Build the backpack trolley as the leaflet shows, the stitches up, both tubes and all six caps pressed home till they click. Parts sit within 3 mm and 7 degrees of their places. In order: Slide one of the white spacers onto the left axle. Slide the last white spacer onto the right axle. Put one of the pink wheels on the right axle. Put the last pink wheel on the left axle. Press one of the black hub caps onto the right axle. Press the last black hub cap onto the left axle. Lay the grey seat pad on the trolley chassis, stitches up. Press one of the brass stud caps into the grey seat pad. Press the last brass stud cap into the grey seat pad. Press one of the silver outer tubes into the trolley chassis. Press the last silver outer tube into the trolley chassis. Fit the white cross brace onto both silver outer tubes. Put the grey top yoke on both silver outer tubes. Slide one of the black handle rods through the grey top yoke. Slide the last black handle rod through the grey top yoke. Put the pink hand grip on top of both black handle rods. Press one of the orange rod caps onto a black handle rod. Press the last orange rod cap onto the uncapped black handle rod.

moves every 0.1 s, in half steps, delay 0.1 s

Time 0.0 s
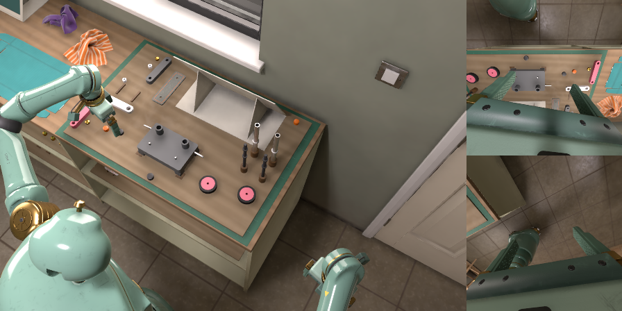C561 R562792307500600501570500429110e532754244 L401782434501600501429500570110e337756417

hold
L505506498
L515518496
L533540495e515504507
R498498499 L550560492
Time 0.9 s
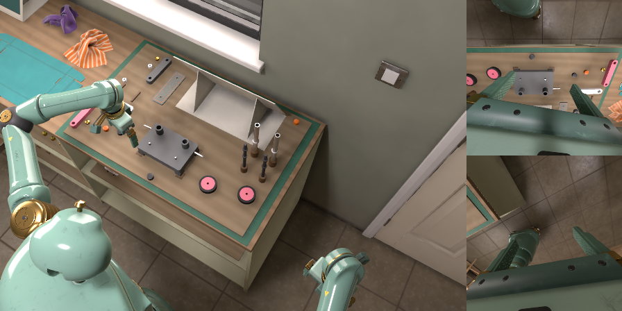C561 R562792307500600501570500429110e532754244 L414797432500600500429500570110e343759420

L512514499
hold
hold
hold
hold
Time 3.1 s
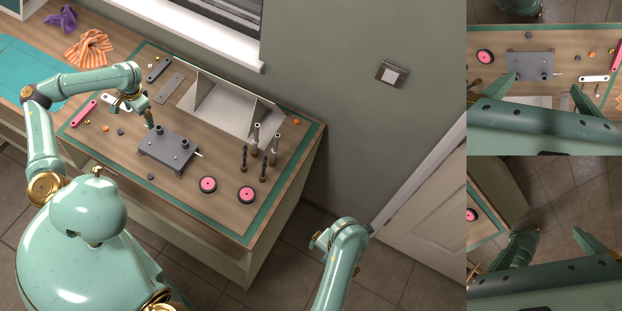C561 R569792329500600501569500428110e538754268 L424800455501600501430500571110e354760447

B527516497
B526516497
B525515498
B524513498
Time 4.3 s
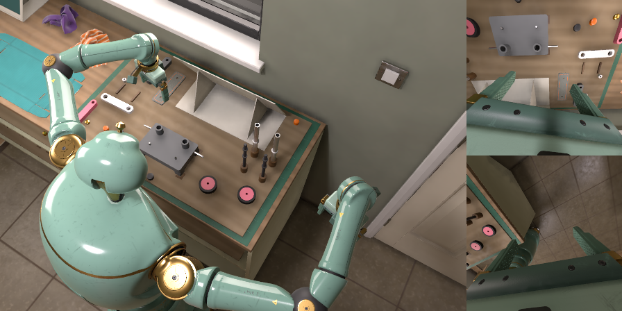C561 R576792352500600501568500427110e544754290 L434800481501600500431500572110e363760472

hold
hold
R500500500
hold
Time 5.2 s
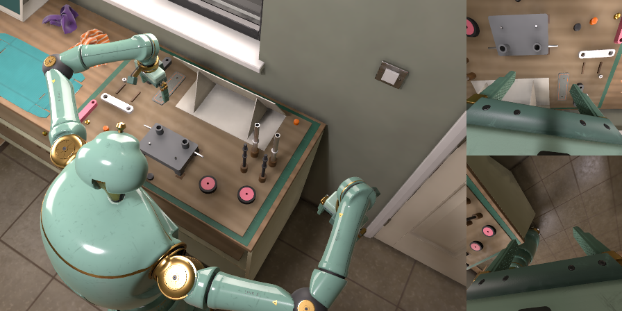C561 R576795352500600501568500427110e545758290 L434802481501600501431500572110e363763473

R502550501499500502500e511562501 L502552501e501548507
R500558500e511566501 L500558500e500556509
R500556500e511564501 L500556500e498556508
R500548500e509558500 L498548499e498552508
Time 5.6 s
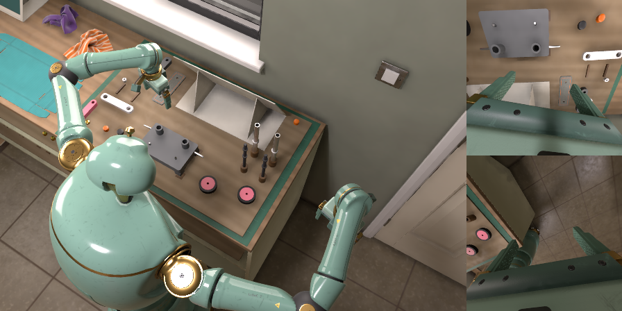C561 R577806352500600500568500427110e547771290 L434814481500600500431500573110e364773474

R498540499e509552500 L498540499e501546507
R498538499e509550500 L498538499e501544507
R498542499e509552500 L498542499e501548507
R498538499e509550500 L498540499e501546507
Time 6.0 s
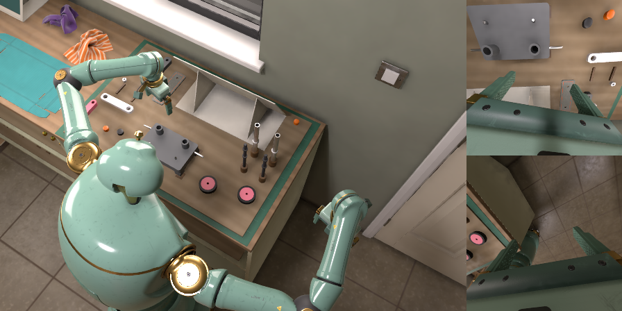C561 R577815352500600500568500427110e549782290 L434823481500600500431500572110e363783476

R499534497e507550499 L498534499e501544507
R497526497501500498500e507544499 L499526497e499538506
Re507532499 L497514497501500498500e500530504
hold
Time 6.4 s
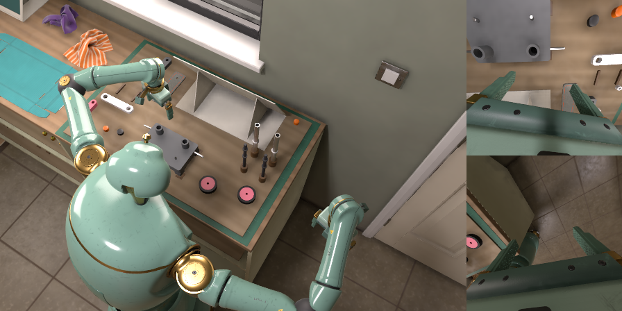C561 R577821352501600501568500427110e550790290 L434829481500600500431500572110e363790477

R498498499
hold
hold
L499500502
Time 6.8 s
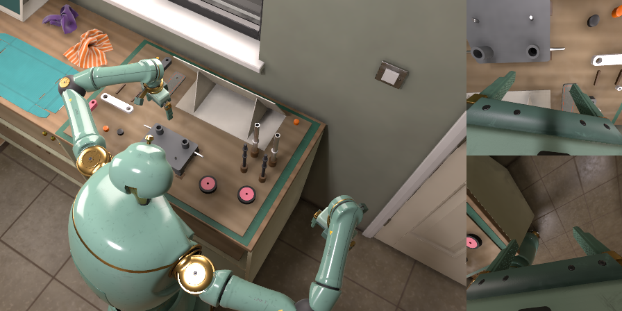C561 R576820352501600501568500427110e551791290 L434828480501600501431500573110e363792477

L500494509503508499500
L497486516505516498500
L496478529510524498500
L495472540512532497500
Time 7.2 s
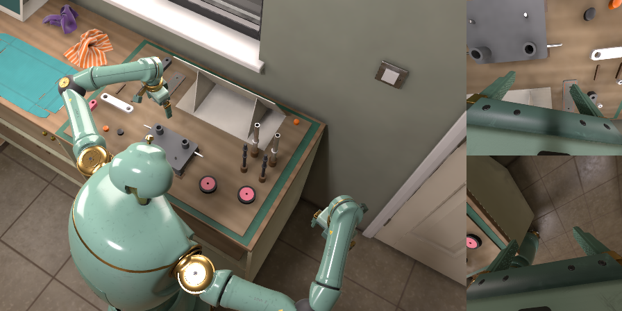C561 R576821352501600501568500427110e551791290 L433826484502600504439498579110e363791477

L495466544512536497500
L494466541512536497500
L495466540513536500500
L497468540515536500500
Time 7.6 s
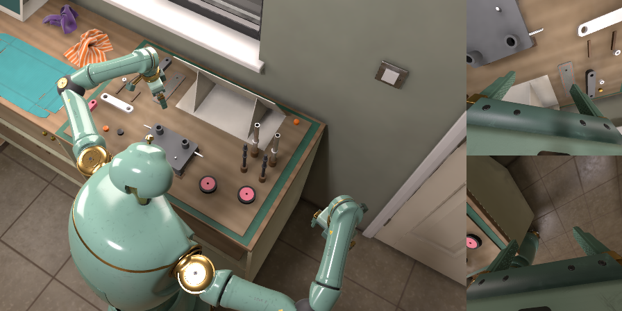C561 R576821352501600501568500427110e551791290 L432819493506599512462491592110e362791477

L499470537514538502500
L498472534512538503500
L500472533512536503500
L504472530512536503500
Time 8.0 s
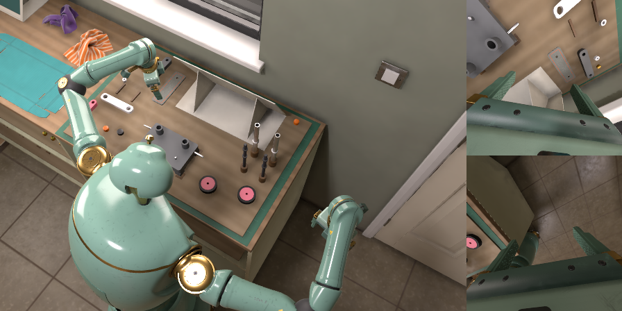C561 R576821352501600501568500427110e551791290 L432813500509598519488483598110e364791477

L505472528513536506500
L505474527512536508500
L507476523510536507500
L510476522508538506500
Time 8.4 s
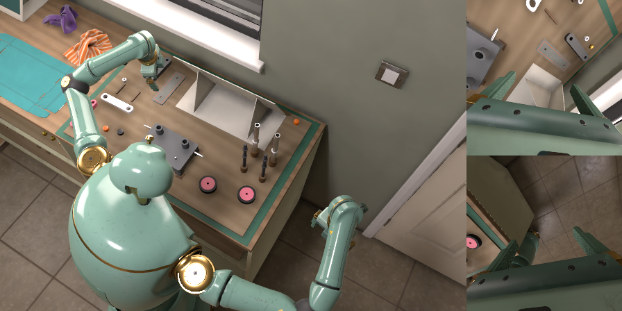C561 R576821352501600501568500427110e551791290 L433808506510597524515475596110e367790478

L513478519508538506500
L516480518510536507500e515494505
L517480516510536507500
L517478515508538506500
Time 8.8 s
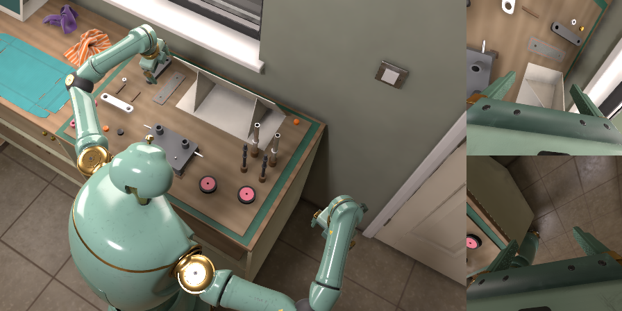C561 R577821352501600501568500427110e551791290 L436803510512596527542471586110e371789480

L518478513506538505500e516490503
L518480513506538507500
L522478510508538506500
L524480509506538505500e524490505
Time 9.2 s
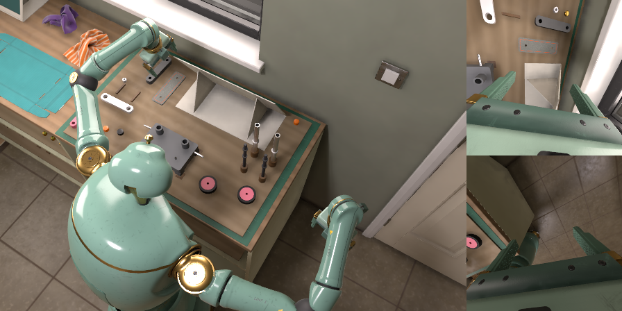C561 R576821352501600501568500427110e551791290 L440799513515595527565470570110e375787481

L524478509506538505500e522488504
L522478506506538505500
L525480503507538503500
L530478503507538503500e523490502
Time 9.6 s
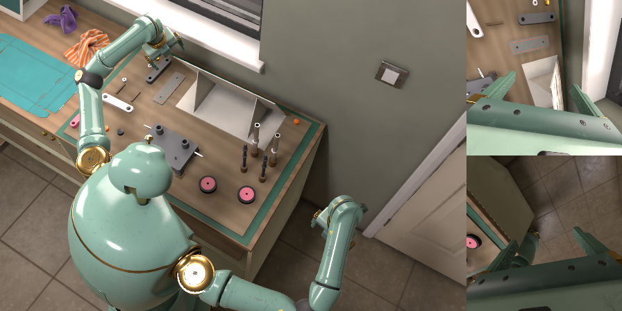C561 R576821352501600501568500427110e551791290 L445795515519595526583470548110e380785481

Re500504500 L528478502505538503500e522488501
L527474499505538503500
L526478501505538503500
L526476501506538501500
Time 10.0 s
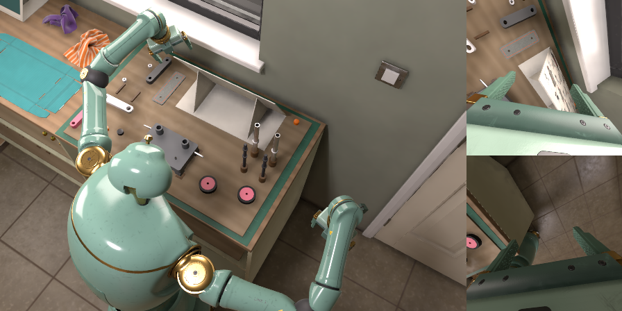C561 R576821352501600501568500427110e551791290 L450791516523594524592471525110e384784482

L523476497507538499500e515490500
L524476496509538500500
L523476497509538500500
L523474497507538499500
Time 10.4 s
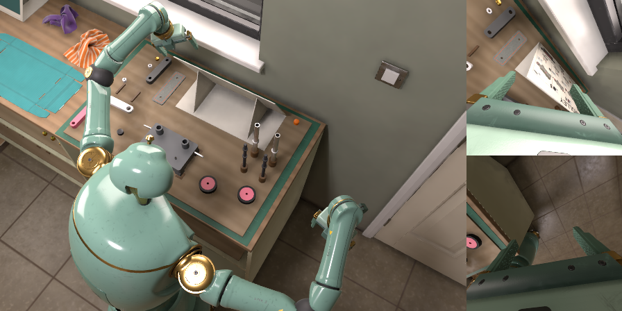C561 R577821352501600501568500427110e551792290 L456785516530593521596471493110e390782482

L520476496507538499500e521492498
L519478498509538500500e519490498
L517478497509536500500e512490497
L515482496509536500500e518498499
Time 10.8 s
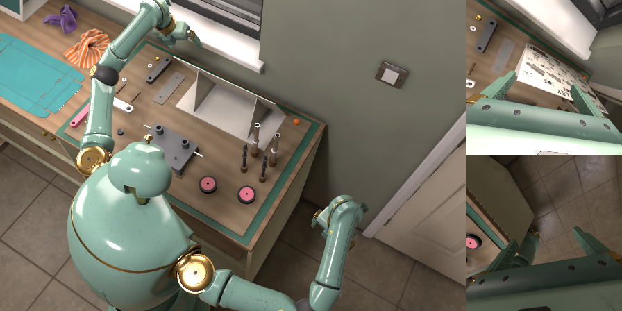C561 R576821352501600501568500427110e551791290 L460781515535592517590472466110e394780482

R500500500 L514482498510538498500
L511480496510538498500
L507482494510538498500e503492497
L508484497512536499500
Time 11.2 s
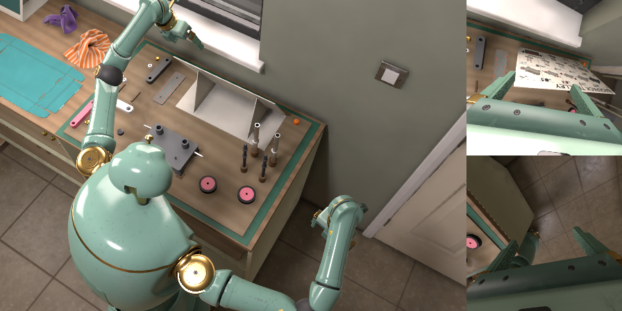C561 R576821352501600501568500427110e551791290 L463778515540591514579474444110e397780482

L506486501512536499500
L506488501512538499500
L504492500512538499500e507498499
L503492499512536499500e501496498
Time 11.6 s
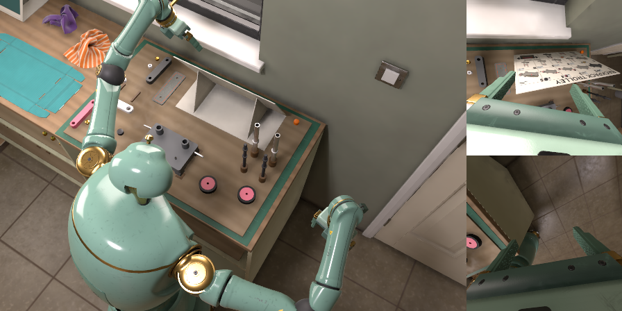C561 R576821352501600501568500427110e551791290 L465775515544589509557480420110e399778481

L502492501512536499500
L504494502512536499500
L504496502512536497500e504498500
L499498502514536498500
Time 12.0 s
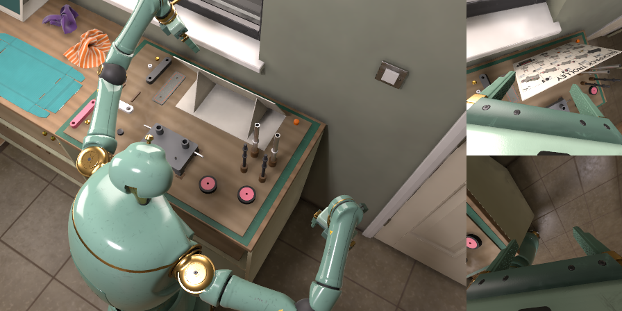C561 R577821352501600501568500427110e551791290 L466774516547588505534487407110e400778481

L497498503514536498500
L498502504512536499500
L500502504512532499500
L499500502512528499500
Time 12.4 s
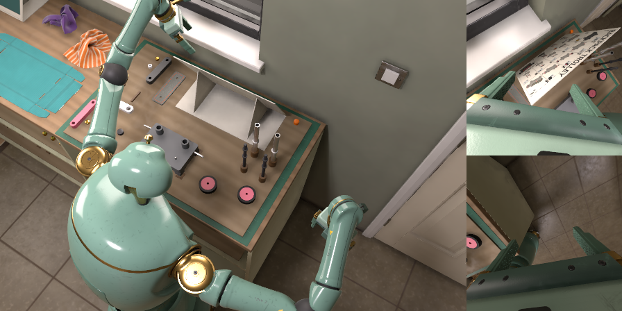C561 R577821352500600501568500427110e551791290 L466774517548588501509496400110e402778481

L498498499507520499500
L498498499504512500500
hold
hold
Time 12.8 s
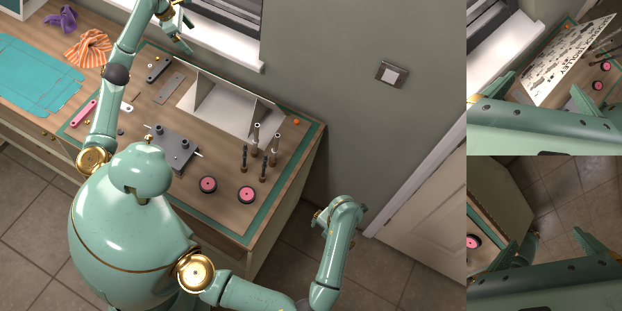C561 R576821352501600501568500427110e551791290 L466774517549587499498500400110e403778481

L489500510500492500460
L477498522500484500460
L462498535501474498460
L450498545503466499470
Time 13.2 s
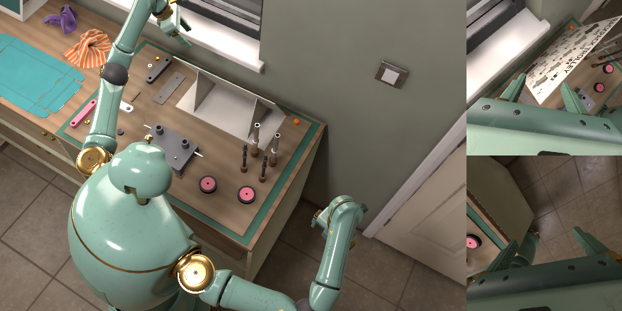C561 R576821352501600501568500427110e551791290 L462774521549587504509500400059e400779481

L445498552503462499500
L446496550503462499500
L444498549503462499500
L443498548502462501500
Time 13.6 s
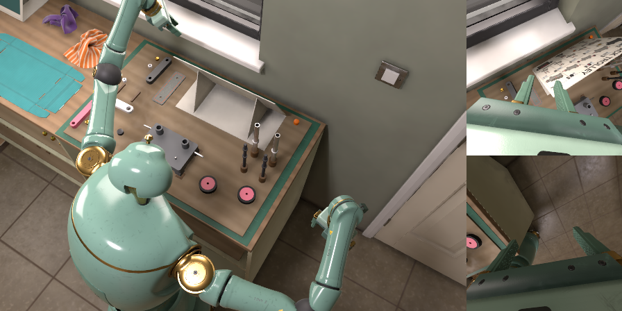C561 R576821352501600501568500427110e551791290 L450774532546587519535501406040e394780482

L443498548502460501500
L445500547503460499500
L445500547503462499500
L443500548502462501500
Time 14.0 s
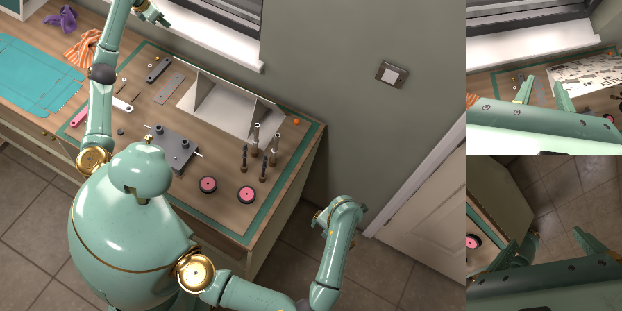C561 R576821352501600501568500427110e551791290 L438774542539586532560502420040e390780482

L443496548502462501500
L442496550504462500500
L443498548504462500500
L441502548503460499500
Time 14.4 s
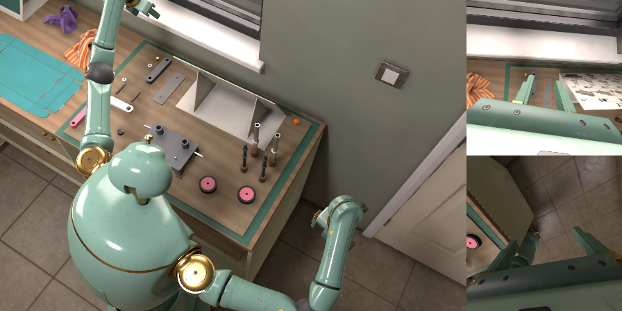C561 R576821352501600501568500427110e551791290 L426774552529586542579503439040e389778481

L447508544503460499500
L454514538504462502500
L464528530504462502500
L472542522503462499500
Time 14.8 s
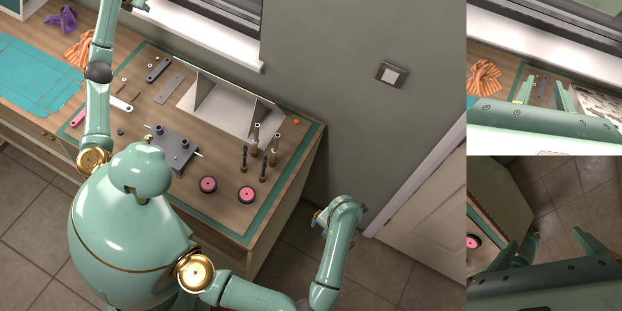C561 R576821352501600501568500427110e551791290 L416777560516585550593503464040e388779481

L480556515503462499500
L487566509502462501500
L490574502502462501500
L491576500503462499500e469538501
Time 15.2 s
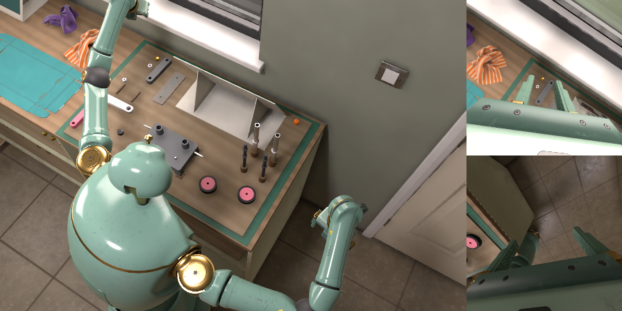C561 R576821352501600501568500427110e551791290 L413791562502584554600504491040e383788482

L492578498501462498500
L492580498501462498500
L496580498500462500500
L496580498500462500500
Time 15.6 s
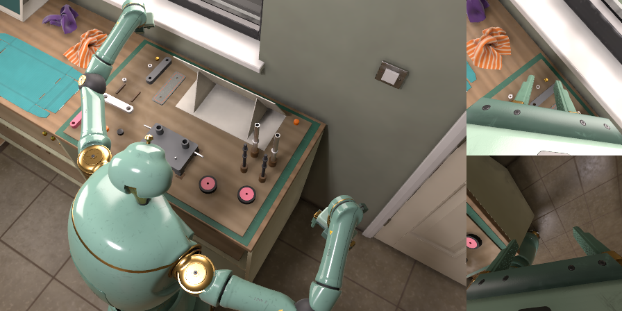C561 R576821352501600501568500427110e551791290 L412807562487584553598503519040e379795482

L497578497503462499500
L495576497503462499500
L495576497500462500500
L495576497500462500500
